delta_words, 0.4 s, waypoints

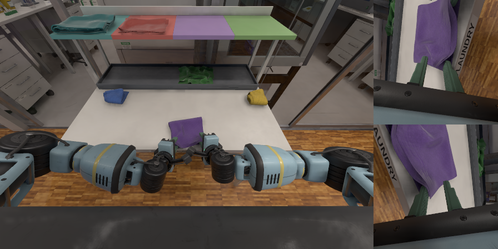R 67 505 322, -20 53 82, 0 -84 54, 30. L -51 504 295, 21 53 82, -1 84 -54, 31. Base. Head 0 52. Camera 1342, 0 78 62, 100 0 0

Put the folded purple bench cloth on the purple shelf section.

R up 4 near 12 tipaway 0 L up 4 near 14 tipaway 0 close 2 B500500500 E500500
